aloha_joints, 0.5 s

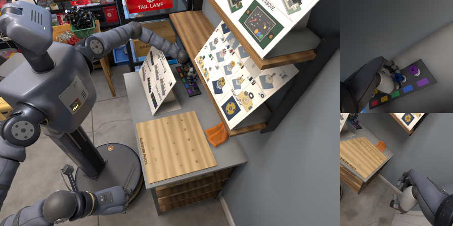R joints 36 77 -19 122 92 -74 -2, 441 -300 352, 0 0 -100, 76 65 0, 11, tips 17 28 107, 17 66 108, 6 43 74, -10 40 66, -21 39 60. L joints 33 75 -56 76 57 -45 53, 482 605 68, -12 -9 -99, -76 -64 14, 19, tips 16 -31 124, 24 -65 125, 6 -63 125, -10 -40 61, -21 -40 55. Torso joints 789. Base. Camera 661 -401 1082, -19 55 -81, 95 31 -1
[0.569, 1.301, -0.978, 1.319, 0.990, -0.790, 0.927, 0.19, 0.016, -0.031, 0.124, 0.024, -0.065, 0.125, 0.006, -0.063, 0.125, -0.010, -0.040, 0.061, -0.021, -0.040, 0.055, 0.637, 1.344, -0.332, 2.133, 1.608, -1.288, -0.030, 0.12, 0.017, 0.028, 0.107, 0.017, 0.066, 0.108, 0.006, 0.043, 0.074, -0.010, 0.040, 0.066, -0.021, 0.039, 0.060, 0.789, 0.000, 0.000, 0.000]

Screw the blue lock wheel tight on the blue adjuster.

[0.562, 1.291, -0.937, 1.135, 1.677, -0.670, -0.356, 0.04, 0.016, -0.042, 0.121, 0.022, -0.059, 0.123, 0.006, -0.058, 0.123, -0.010, -0.041, 0.057, -0.021, -0.041, 0.051, 0.638, 1.344, -0.332, 2.133, 1.609, -1.289, -0.030, 0.12, 0.017, 0.028, 0.107, 0.017, 0.066, 0.108, 0.006, 0.043, 0.073, -0.010, 0.040, 0.066, -0.021, 0.039, 0.059, 0.789, 0.000, 0.000, 0.000]
